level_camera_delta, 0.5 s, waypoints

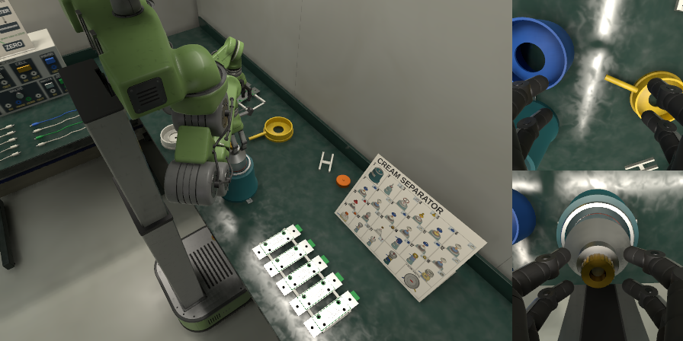R -106 880 862, 0 100 0, 54 0 -84, 50, tips 19 -33 147, 18 33 147, -18 33 147, -18 -33 146. L -106 917 1153, -1 100 0, 72 0 70, 94, tips 18 55 147, 18 -55 147, -18 -55 146, -18 55 146. Base. Camera 1919, -2 77 64, 100 2 0

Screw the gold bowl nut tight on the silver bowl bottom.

R496500492500427500499t500500500i500501501m500500500r500500500 L500500500500501500501t500500500m500500500r500501500 B500500500
